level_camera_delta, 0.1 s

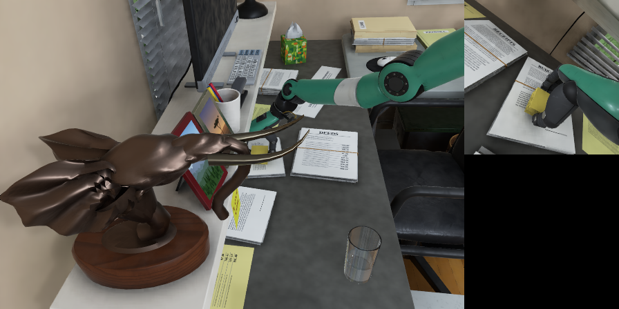R 31 803 1037, 0 100 0, -99 0 13, 55, tips 21 18 153, 30 93 154, 6 94 155. Camera 844, -5 61 79, 100 8 0

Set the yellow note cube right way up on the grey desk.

R501497499500500500485t501513499i500492499m500495499
